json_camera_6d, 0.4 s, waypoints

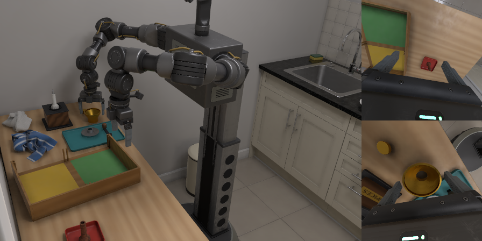R -491 -47 1990, -4 87 49, 100 5 0, 110. L -214 52 1288, -4 87 49, 52 44 -73, 110. Base. Camera 1010, 5 -87 -49
{"right": {"position": [-0.491, -0.047, 1.990], "rotation": [0.020, -0.486, 0.874, 0.999, 0.048, 0.004], "gripper": 0.110}, "left": {"position": [-0.214, 0.052, 1.288], "rotation": [0.851, -0.222, 0.476, 0.523, 0.437, -0.732], "gripper": 0.110}, "base": [0.000, 0.000, 0.000]}

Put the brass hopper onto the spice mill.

{"right": {"position": [-0.492, -0.047, 1.990], "rotation": [0.020, -0.485, 0.874, 0.999, 0.047, 0.003], "gripper": 0.073}, "left": {"position": [-0.214, 0.052, 1.288], "rotation": [0.851, -0.222, 0.476, 0.523, 0.437, -0.732], "gripper": 0.110}, "base": [0.000, 0.000, 0.000]}
